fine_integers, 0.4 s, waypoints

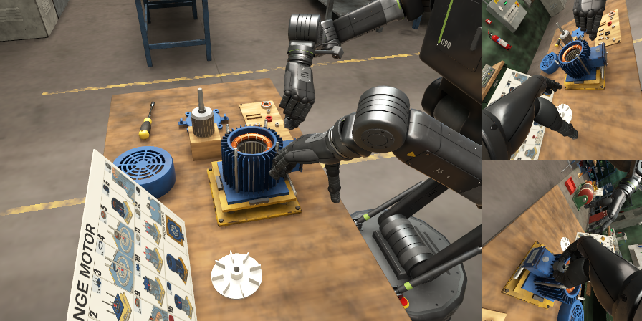R 492 16 202, 34 -1 -94, 0 100 0, 10, tips 16 29 124, 15 64 125, 7 44 66, -10 42 59, -22 41 53. L 533 269 232, 0 0 -100, -59 81 0, 96, tips 15 11 124, 21 -102 126, 4 -105 125, -12 -105 121, -28 -103 103. Base. Camera 746 740 702, -13 -76 -64, -98 18 -1
49224,1579,20212,34,27979,-74,1012,1556,2895,12395,1540,6440,12526,671,4375,6577,-970,4191,5862,-2187,4062,5315,53293,26885,23186,9754,-29855,59,9600,1519,1056,12356,2082,-10179,12551,431,-10464,12547,-1237,-10470,12145,-2778,-10312,10295,0,0,0

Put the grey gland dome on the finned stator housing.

48675,3912,17919,-718,27917,153,0,1601,3282,12309,1542,5996,12423,667,4441,6515,-981,4163,5821,-2163,4060,5322,53302,26902,23171,9755,-29853,47,9600,1528,1051,12365,2094,-10383,12533,427,-10459,12552,-1246,-10531,12149,-2819,-10255,10273,4,7,-3
